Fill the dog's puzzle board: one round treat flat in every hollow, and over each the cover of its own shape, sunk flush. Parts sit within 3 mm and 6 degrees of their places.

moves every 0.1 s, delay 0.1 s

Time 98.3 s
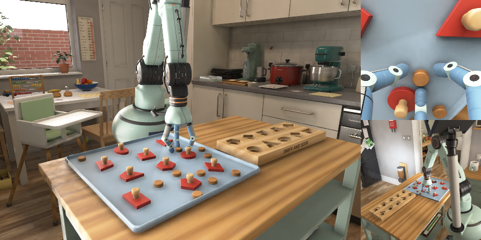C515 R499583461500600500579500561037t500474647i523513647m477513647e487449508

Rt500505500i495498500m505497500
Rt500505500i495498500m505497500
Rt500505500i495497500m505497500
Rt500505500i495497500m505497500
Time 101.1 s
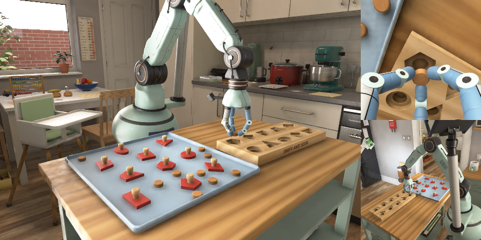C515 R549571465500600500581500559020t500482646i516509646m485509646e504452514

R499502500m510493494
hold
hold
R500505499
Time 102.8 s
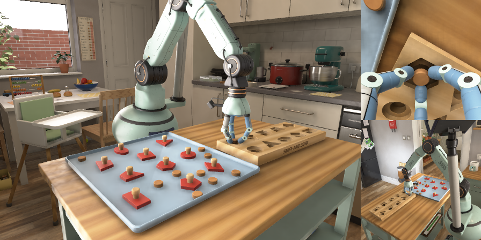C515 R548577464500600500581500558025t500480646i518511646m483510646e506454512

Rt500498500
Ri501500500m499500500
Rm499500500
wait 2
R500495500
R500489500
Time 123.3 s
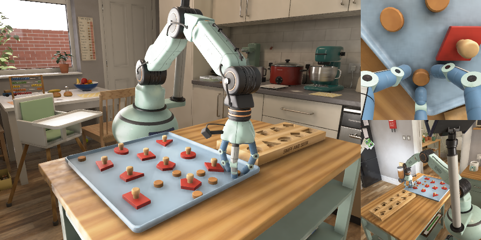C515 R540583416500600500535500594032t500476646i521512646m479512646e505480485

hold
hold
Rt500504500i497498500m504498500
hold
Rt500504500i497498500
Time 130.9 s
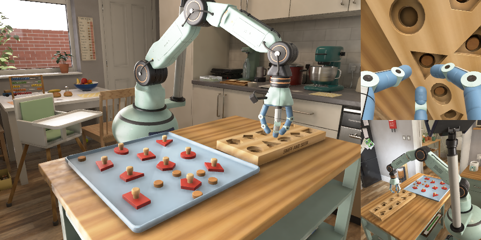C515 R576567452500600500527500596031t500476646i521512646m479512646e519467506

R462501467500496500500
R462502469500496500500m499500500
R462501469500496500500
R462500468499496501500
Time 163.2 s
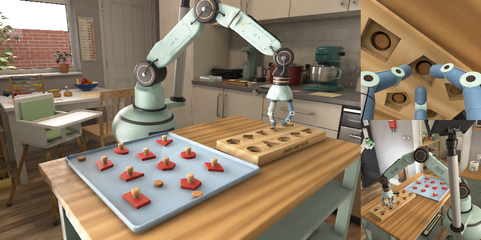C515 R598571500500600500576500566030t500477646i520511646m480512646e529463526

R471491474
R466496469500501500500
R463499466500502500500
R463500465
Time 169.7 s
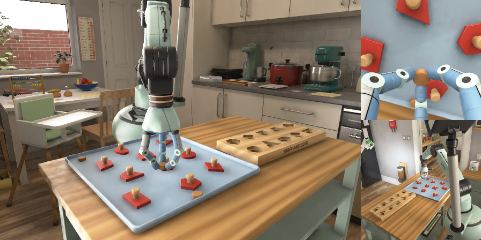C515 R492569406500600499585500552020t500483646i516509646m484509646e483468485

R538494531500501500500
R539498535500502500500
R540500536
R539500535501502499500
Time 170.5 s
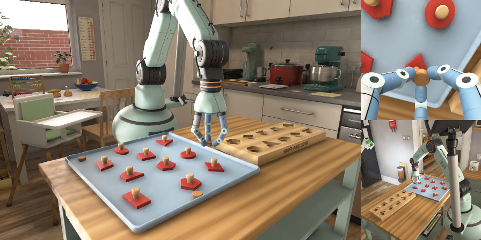C515 R524567434500600500587500549020t500483646i516509646m484509646e495457501

R539500535
R538499535501501499500
R537498534501502499500
R537499534
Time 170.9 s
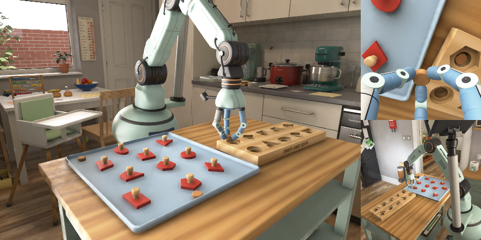C515 R543567450500600499588500547020t500483646i516509646m484509646e503454509

R539500534501501500500
R541500534500502500500
R541500535
R537500536501501499500
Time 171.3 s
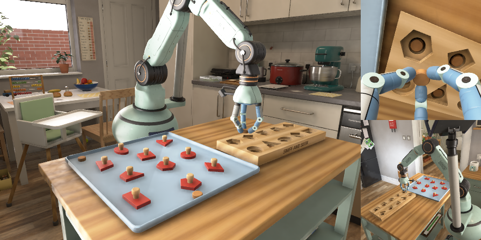C515 R561567465499600499590501544020t500483646i516509646m484509646e510455515

R536500536501502499500
R539500535
R541501533500501500500
R542501533500502500500
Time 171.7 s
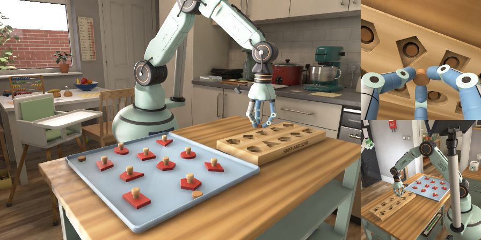C515 R575567479500600500590501543020t500483646i516509646m484509646e515456519

R542500534
R540499533501501499500
R541500533501501499500
R540502533500502499500
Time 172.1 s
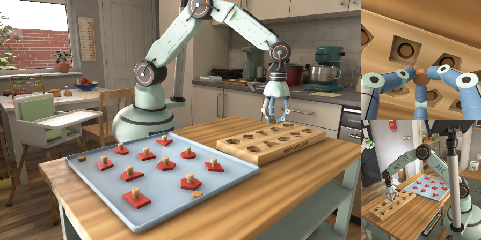C515 R596567495499600500592501540020t500483646i516509646m484509646e528463526

R536503532
R534502533500501499500
R528504528
R523508521501501499500
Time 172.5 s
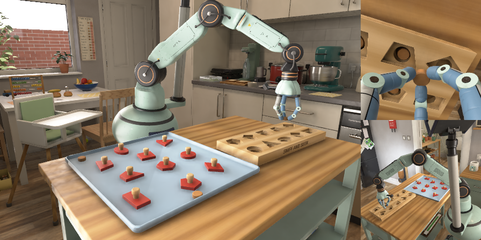C515 R610567508500600499592501539019t500483646i516509646m484509646e535468530

R515510513
R507511505
R501508501500500500500
R499504500
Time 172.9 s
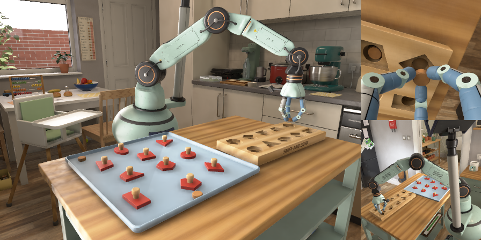C515 R617572514500600500593500538019t500483646i516509646m484509646e540473532

hold
hold
hold
R499503499
R499506498
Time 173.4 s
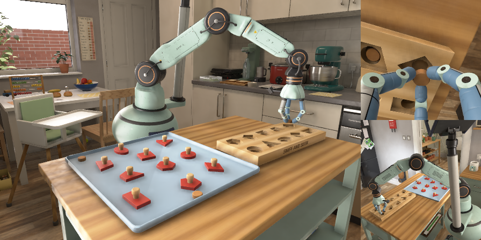C515 R617573514500600500593500538019t500483646i516509646m484509646e540473532

R499507498
R499507499
hold
R500502500
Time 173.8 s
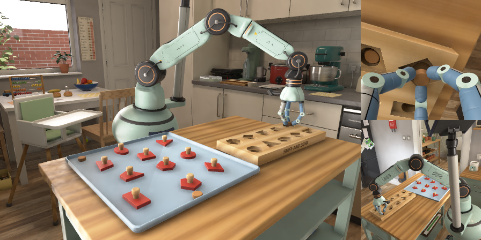C515 R616576513500600500593500538019t500483646i516509646m484509646e540474532

hold
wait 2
Rt500504498i495496497m505497498
Rt500501500i499500500m501500500
Rt500498500i502501500m498501500
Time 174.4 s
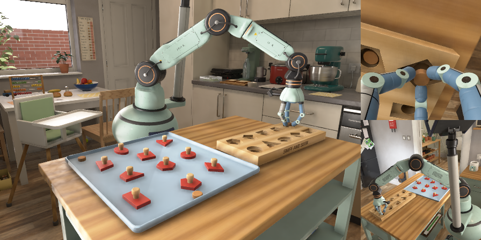C515 R616576513500600500593500538020t500483646i516509646m484510646e541474532

Rt500496500i503502500m496502500
hold
Ri502501500m498501500
Rt500498500
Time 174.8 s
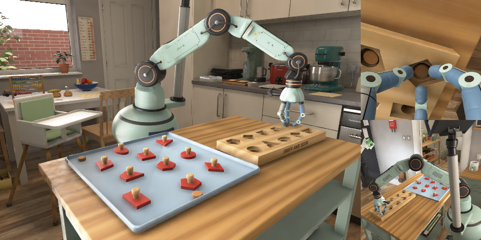C515 R616576513500600500593500538028t500479646i519511646m481511646e541474532

Ri501501500
hold
Rt500499500
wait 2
R501495500
R499488499m499500500
R493484497500501500500
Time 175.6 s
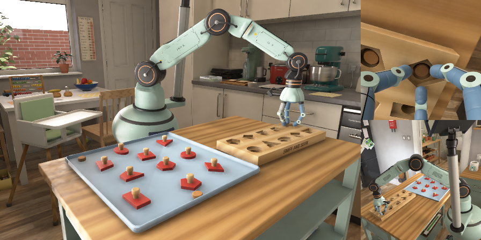C515 R616574513500600500593500538030t500477646i520512647m480512646e540473532

R484484493
R473486489500502500500
R463489486500503500500
R455493484500503500500
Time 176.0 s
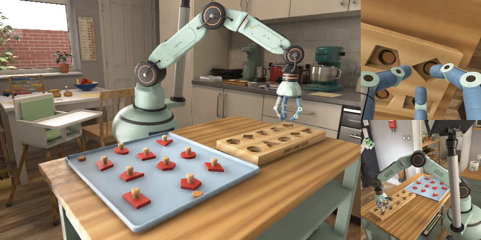C515 R610569511500600500593500536031t500477646i520512647m480512646e534467531

R452497482500503500500
R453499481500503501500
R452501480500503501500
R452502482500504501500
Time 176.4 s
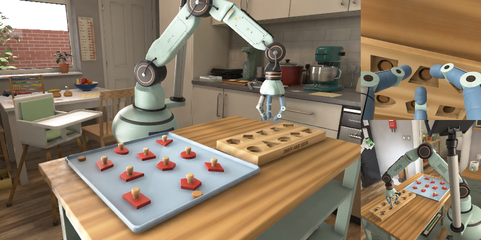C515 R587567502501600500595499531031t500477646i520512647m480512646e518454528

R451502482500504501500
R452500483500503501500
R452499483500503501500
R453499483500504501500
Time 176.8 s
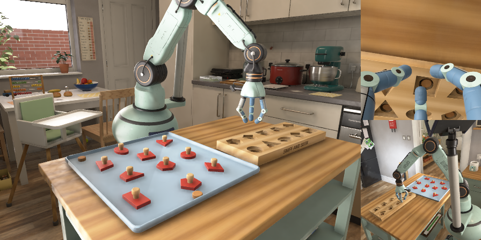C515 R566567494501600500597499526031t500477646i520512647m480512646e507447527

R453499483500504501500
R451499483500503501500
R448500482500503501500t500499500i501500500
R450499482500504501500
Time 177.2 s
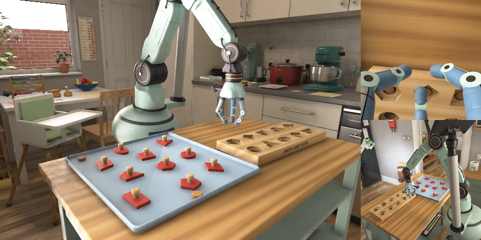C515 R544567487501600500598499521031t500477646i520512647m480512646e496443527

R454498481499503501500
R454499480499503501500
R453500480500504501500
R451500480500504501500
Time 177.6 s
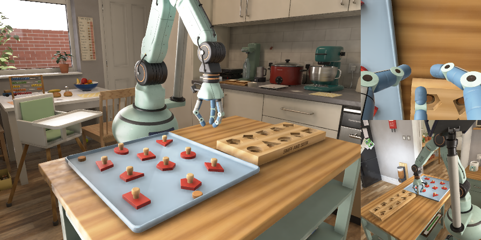C515 R526567480501600500599499517032t500476646i521512647m480512646e489441527

R450500481500503501500
R451500482499503501500
R451500482499504501500
R449501482500504501500
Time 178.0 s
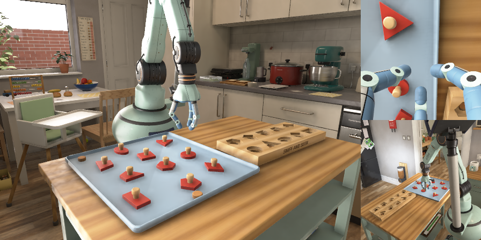C515 R504567472501600500599499511032t500476646i521512647m480512646e483440526

R448503481500503501500
R449503480500503501500
R450501480500503501500
R452500480499504501500
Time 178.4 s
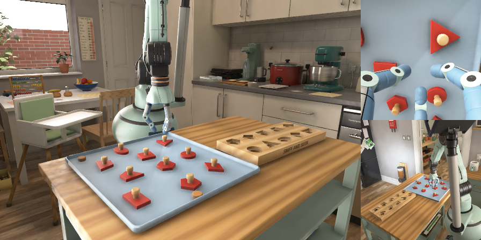C515 R482567464501600500600499506032t500476646i521512647m480512646e477440522

R452500480499504501500
R453502481500503501500
R452503482500503501500
R451502481500503501500
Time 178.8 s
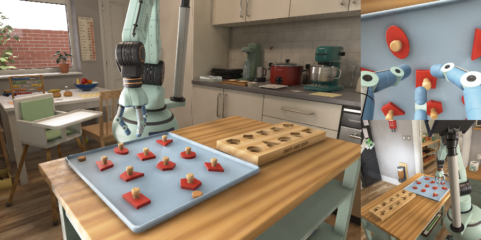C515 R461568456501600500600499501032t500476646i521512647m480512646e471443516

R450500480500504501500
R450500480500504501500
R453502481499503501500
R457505482499503501500
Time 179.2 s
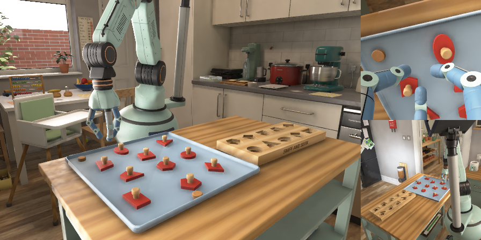C515 R439568448501600501600499495032t500476646i521512647m480512646e462447508

R463508485500503501500
R475514490
R487519495
R496517498
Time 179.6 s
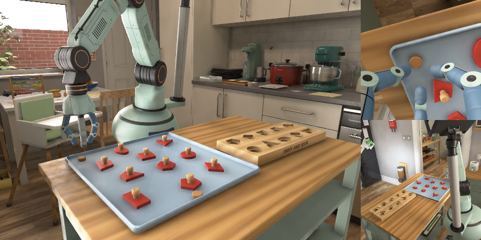C515 R423572442501600501600499492032t500476646i521512647m480512646e453453501

R500512500
R501506500
hold
R500500500
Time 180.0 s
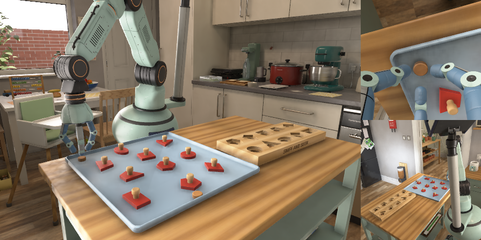C515 R422577441500600500600500492032t500476646i521512647m480512646e452455498

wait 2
R500503500
R499507500
R499510500
R499511500
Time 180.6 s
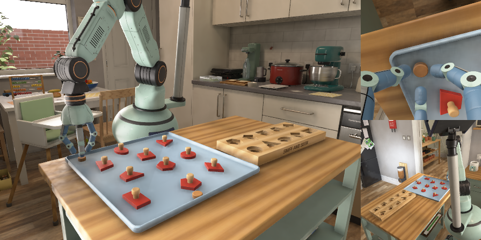C515 R422579441500600500600500492032t500476646i521512647m480512646e452456497

R500510501
R500507501
R500505500
hold
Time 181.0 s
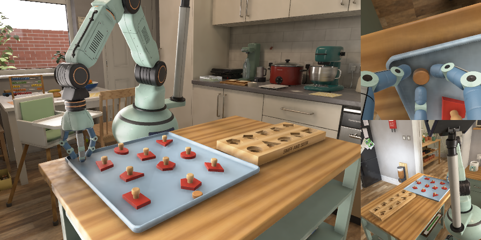C515 R422583442500600500600500492032t500476646i521512647m480512646e451458495

R500501500
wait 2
Rt500505500i496498500m504498500
hold
Ri496498500
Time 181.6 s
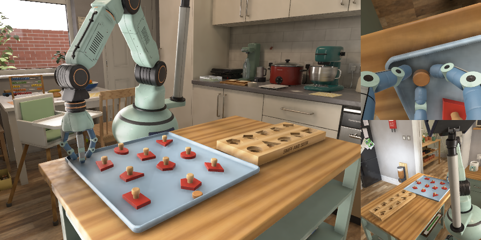C515 R422583442500600500600500492026t500479646i519510647m482510646e451458495

Rt500505500i496498500m504498500
Ri496498500m504498500
Rt500501500i499499500m501499500
Rt500503498i494497497m505497497
R500498499t500506497i490495495m509495495
R500491499t500508496i489494494m511494494
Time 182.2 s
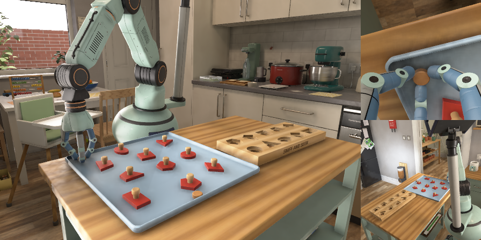C515 R422583442500600500600500492022t500481647i517509647m484509647e451458495

R501483500
R503475501
R510473503m509495495
R521472505500498500500
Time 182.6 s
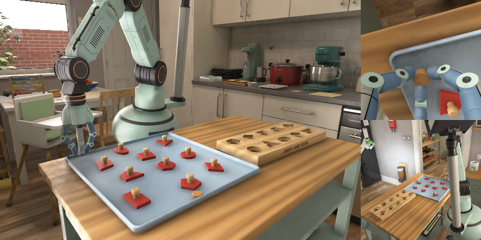C515 R423575442500600500600500492020t500482646i516509646m485509646e454453500

R533479508500497500500
R543488511500496500500
R549495513501495500500
R549498514501495500500
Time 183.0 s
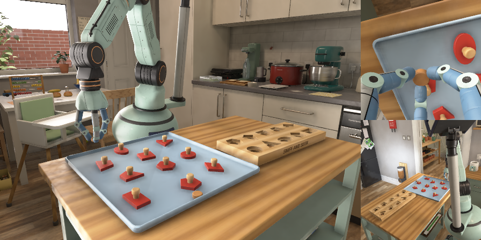C515 R439567446500600499600500497020t500482646i516509646m484509646e463447508

R549499514500495499500
R550499513500495499500
R550499512500495499500
R550501512500495499500
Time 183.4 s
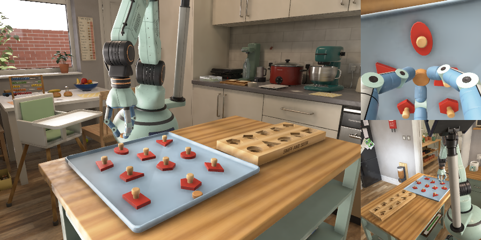C515 R458567451499600500600501503020t500482646i516509646m484509646e470444513

R551502514501495499500
R549501514501495499500
R550500514500495499500
R551499515500495499500
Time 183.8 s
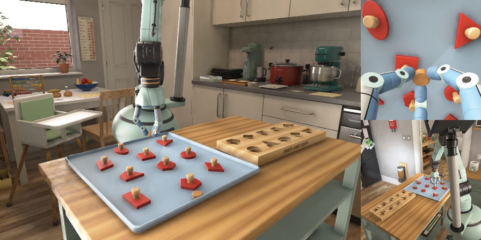C515 R480567456499600500599501511020t500482646i516509646m485509646e477442517

R550499514500496499500
R550499513500495499500
R549500513501495499500
R549500515501495499500
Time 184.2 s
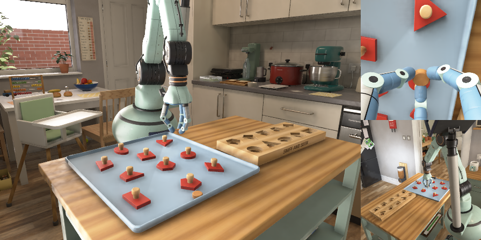C515 R502567462499600499598501518020t500482646i516509646m485509646e484442521

R550499514500495499500
R551499513500495499500
R552500513501495499500
R551500512501496499500
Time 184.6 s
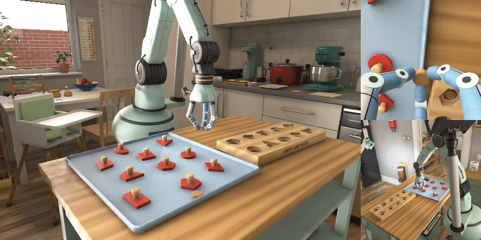C515 R526566469499600500596501526020t500482646i516509646m485509645e493444521

R551501512500496499500
R550502514500495499500
R551502514500495499500
R550501513500495499500
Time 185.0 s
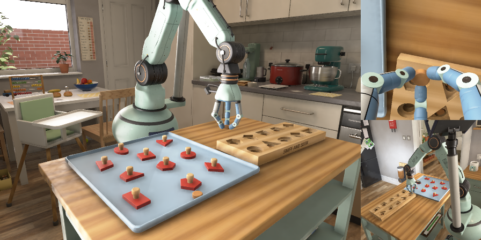C515 R548567475500600500594501533020t500482646i516509646m485509645e503448521

R550501513500495499500
R551501513500495499500
R551501513501495499500
R551500513501495500500
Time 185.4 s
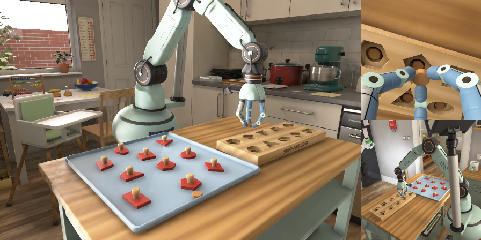C515 R571567481500600500592501540020t500482646i516509646m485509645e514455520

R551499513500495500500
R551499513500495499500
R551500512500496499500
R551500511500496499500
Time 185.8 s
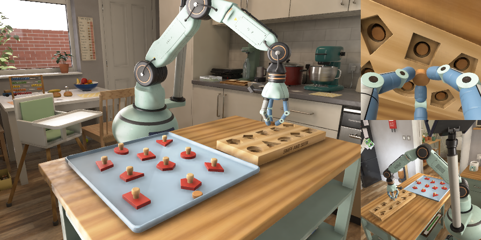C515 R590567486499600500589501546019t500482646i516509646m485509645e524462521

R548501511500495499500
R546502512500495499500
R544502511500495499500
R543502510500496499500i490494495m509496496
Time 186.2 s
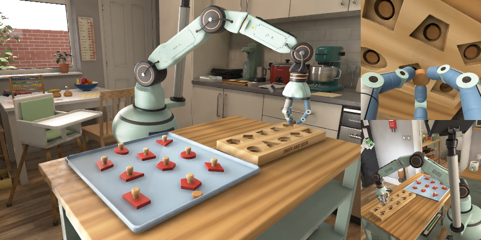C515 R614567492499600500585501553019t500482646i516509646m485509645e540479523

R537504508500497499500
R530507506500497499500
R519509503
R508511502
